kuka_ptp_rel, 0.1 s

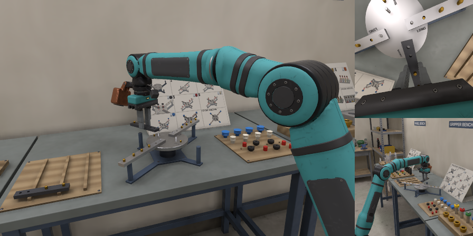R joints -20 23 69 0 88 -9, 838 284 109, 0 0 -100, -48 88 0, 23. Camera -25 487 412, 89 -35 -30, -37 -93 -2

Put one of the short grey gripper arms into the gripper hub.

PTP_REL {A1 0.08, A2 0.03, A3 -0.04, A4 0.03, A5 0.00, A6 -0.48}
GRIP(0.3)
